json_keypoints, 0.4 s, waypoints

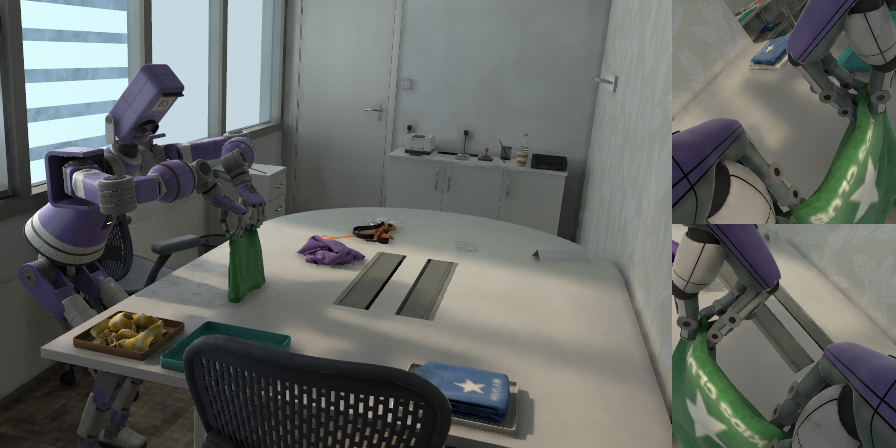R 508 -40 200, 2 1 -100, 90 44 2, 3, tips 17 34 125, 23 53 126, 4 53 125, -13 48 122. L 509 83 198, 2 -1 -100, -90 44 -2, 3, tips 16 -32 126, 27 -48 125, 4 -52 126, -12 -47 122. Base. Camera 1371 -1860 782, -27 93 -26, 95 30 6
{"right": {"points": [505.7, -41.8, 319.7, 497.4, -45.5, 199.5, 518.5, -35.3, 200.0], "thumb": [17.2, 34.5, 124.9], "index": [22.8, 53.1, 126.1], "middle": [4.0, 52.9, 125.1], "ring": [-13.0, 48.0, 122.3]}, "left": {"points": [506.6, 84.0, 317.9, 498.3, 87.8, 197.7, 519.2, 77.7, 198.1], "thumb": [15.8, -32.2, 125.7], "index": [26.7, -48.4, 125.1], "middle": [3.8, -52.5, 126.0], "ring": [-12.4, -47.3, 121.7]}, "base": [0.0, 0.0, 0.000]}

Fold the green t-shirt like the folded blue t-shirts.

{"right": {"points": [549.8, -39.2, 280.2, 537.0, -45.3, 160.7, 554.9, -36.5, 160.0], "thumb": [18.1, 60.4, 114.8], "index": [20.2, 37.9, 119.1], "middle": [4.2, 47.0, 121.5], "ring": [-12.6, 47.8, 121.9]}, "left": {"points": [551.3, 82.5, 279.3, 538.9, 88.6, 159.7, 556.9, 79.9, 159.0], "thumb": [17.6, -61.8, 114.6], "index": [19.0, -35.4, 119.5], "middle": [4.4, -44.1, 122.0], "ring": [-12.2, -47.3, 121.2]}, "base": [-0.2, 0.0, 0.000]}
